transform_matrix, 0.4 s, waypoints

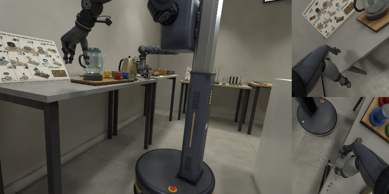R 449 -254 856, -8 -59 -80, -11 81 -58, 36, tips 15 22 124, 24 72 125, 6 72 125, -10 40 66, -21 39 60. L 250 555 932, 0 0 -100, -100 -8 0, 96, tips 15 12 123, 24 -106 124, 7 -106 126, -10 -40 66, -21 -39 60. Base. Camera -366 952 931, 55 -82 -19, -82 -56 7
right matrix: -0.991 -0.108 -0.081 0.449 -0.040 0.807 -0.589 -0.254 0.129 -0.580 -0.804 0.856; gripper: 0.036; thumb: 0.015 0.022 0.124; index: 0.024 0.072 0.125; middle: 0.006 0.072 0.125; ring: -0.010 0.040 0.066; little: -0.021 0.039 0.060
left matrix: 0.084 -0.996 -0.004 0.250 -0.996 -0.084 -0.004 0.555 0.003 0.004 -1.000 0.932; gripper: 0.096; thumb: 0.015 0.012 0.123; index: 0.024 -0.106 0.124; middle: 0.007 -0.106 0.126; ring: -0.010 -0.040 0.066; little: -0.021 -0.039 0.060
base: 0.000 0.000 0.000

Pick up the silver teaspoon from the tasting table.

right matrix: -0.962 -0.271 -0.042 0.442 -0.158 0.672 -0.723 -0.254 0.225 -0.689 -0.689 0.844
left matrix: 0.084 -0.996 -0.004 0.249 -0.996 -0.084 -0.004 0.555 0.004 0.004 -1.000 0.933; thumb: 0.014 0.012 0.123
